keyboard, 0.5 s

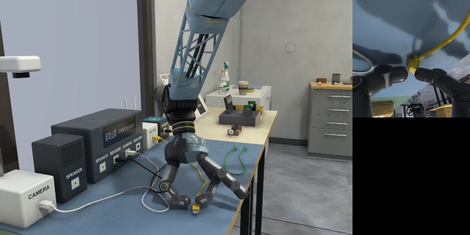R 37 364 685, 11 86 -49, 99 -16 -6, 10, tips 0 -18 158, 30 120 160, 0 16 160, -30 122 159. Camera 382, 0 21 98, 100 1 0

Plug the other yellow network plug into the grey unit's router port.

> d3 w9 k3 e4 j2 z6 thumb 0 -3 1 index 0 2 -1 middle 0 3 0 ring 0 2 -1
